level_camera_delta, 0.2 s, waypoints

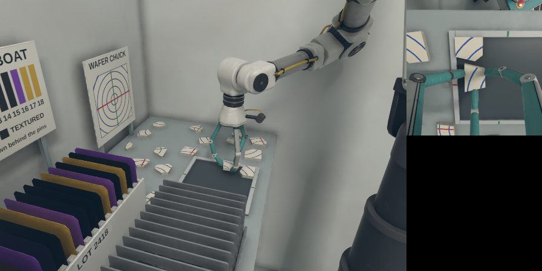R 90 503 763, 1 100 -1, -73 0 -68, 39, tips 0 -25 199, 24 14 199, -21 13 199. Base. Camera 1337, 1 47 88, 100 -1 0

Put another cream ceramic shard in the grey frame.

R498506501501499500485t501513496i483487494m513491496 B500500500
